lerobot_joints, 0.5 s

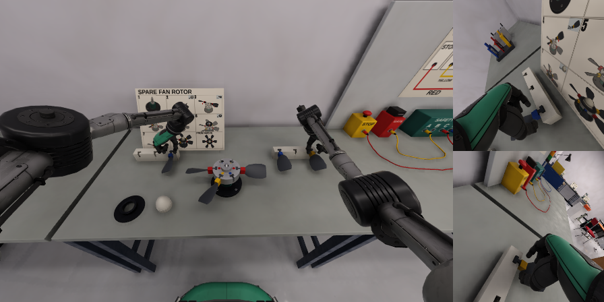R joints 59 18 -23 45 -8 -95 89, 621 -402 63, 0 0 -100, 2 -100 0, 19, tips 15 23 124, 15 71 126, 6 43 74, -10 41 65, -21 39 59. L joints 92 19 -112 53 72 -92 127, 609 257 76, 0 0 -100, 1 -100 0, 19, tips 15 -23 124, 15 -71 126, 6 -44 74, -10 -40 66, -21 -39 60. Torso joints 297. Base. Head 0 39. Camera 117 0 538, 73 0 -68, 0 -100 0
{"right_j1.pos": 58.6, "right_j2.pos": 17.8, "right_j3.pos": -23.4, "right_j4.pos": 44.8, "right_j5.pos": -8.0, "right_j6.pos": -95.1, "right_j7.pos": 88.6, "right_grip.pos": 20, "right_thumb_x.pos": 14.8, "right_thumb_y.pos": 23.0, "right_thumb_z.pos": 124.3, "right_index_x.pos": 15.1, "right_index_y.pos": 70.9, "right_index_z.pos": 125.7, "right_middle_x.pos": 6.3, "right_middle_y.pos": 43.5, "right_middle_z.pos": 73.8, "right_ring_x.pos": -10.1, "right_ring_y.pos": 40.7, "right_ring_z.pos": 65.5, "right_little_x.pos": -21.0, "right_little_y.pos": 38.9, "right_little_z.pos": 59.3, "left_j1.pos": 91.8, "left_j2.pos": 19.3, "left_j3.pos": -112.4, "left_j4.pos": 52.6, "left_j5.pos": 72.4, "left_j6.pos": -91.8, "left_j7.pos": 127.4, "left_grip.pos": 20, "left_thumb_x.pos": 14.6, "left_thumb_y.pos": -23.1, "left_thumb_z.pos": 124.2, "left_index_x.pos": 15.0, "left_index_y.pos": -71.1, "left_index_z.pos": 125.8, "left_middle_x.pos": 6.2, "left_middle_y.pos": -43.5, "left_middle_z.pos": 74.0, "left_ring_x.pos": -10.3, "left_ring_y.pos": -40.2, "left_ring_z.pos": 66.1, "left_little_x.pos": -21.4, "left_little_y.pos": -39.2, "left_little_z.pos": 59.8, "t1.pos": 297.5, "forward.pos": 0.0, "left.pos": 0.0, "turn_left.pos": 0.0, "pan.pos": 0.1, "tilt.pos": 39.0}

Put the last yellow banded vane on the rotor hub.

{"right_j1.pos": 58.5, "right_j2.pos": 17.3, "right_j3.pos": -23.5, "right_j4.pos": 42.7, "right_j5.pos": -8.2, "right_j6.pos": -93.3, "right_j7.pos": 89.3, "right_grip.pos": 19, "right_thumb_x.pos": 15.5, "right_thumb_y.pos": 22.5, "right_thumb_z.pos": 124.3, "right_index_x.pos": 14.4, "right_index_y.pos": 70.5, "right_index_z.pos": 124.9, "right_middle_x.pos": 6.2, "right_middle_y.pos": 43.1, "right_middle_z.pos": 74.4, "right_ring_x.pos": -10.2, "right_ring_y.pos": 40.8, "right_ring_z.pos": 65.7, "right_little_x.pos": -20.7, "right_little_y.pos": 38.7, "right_little_z.pos": 59.5, "left_j1.pos": 91.7, "left_j2.pos": 19.3, "left_j3.pos": -112.4, "left_j4.pos": 52.6, "left_j5.pos": 72.4, "left_j6.pos": -91.8, "left_j7.pos": 127.4, "left_grip.pos": 21, "left_thumb_x.pos": 14.7, "left_thumb_y.pos": -22.6, "left_thumb_z.pos": 124.5, "left_index_x.pos": 14.8, "left_index_y.pos": -70.8, "left_index_z.pos": 125.8, "left_middle_x.pos": 6.6, "left_middle_y.pos": -43.9, "left_middle_z.pos": 73.7, "left_ring_x.pos": -10.4, "left_ring_y.pos": -40.5, "left_ring_z.pos": 66.2, "left_little_x.pos": -21.2, "left_little_y.pos": -39.2, "left_little_z.pos": 60.0, "t1.pos": 297.5, "forward.pos": 0.0, "left.pos": 0.1, "turn_left.pos": 0.0, "pan.pos": 0.1, "tilt.pos": 39.0}
